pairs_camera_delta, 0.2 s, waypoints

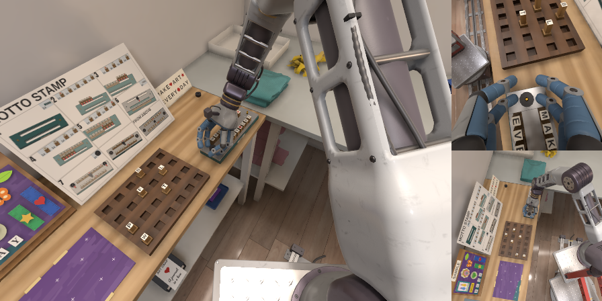R -51 -8 694, -40 83 39, -71 -55 43, 29, tips 18 -23 147, 18 23 147, -18 23 147, -18 -23 147. Base. Head 2 52. Camera 578, 0 -61 -79

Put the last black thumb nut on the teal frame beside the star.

position x=+1 y=-12 z=-12 rotation rx=-0.1 ry=+0.1 rz=+0.7 grip=+3 thumb thumb_x=+0 thumb_y=-2 thumb_z=+0 index index_x=+0 index_y=+2 index_z=+0 middle middle_x=+0 middle_y=+1 middle_z=+0 ring ring_x=+0 ring_y=+0 ring_z=+0 | base forward=+0 left=+0 turn_left=+0.0 | head pan=+0.1 tilt=+0.0
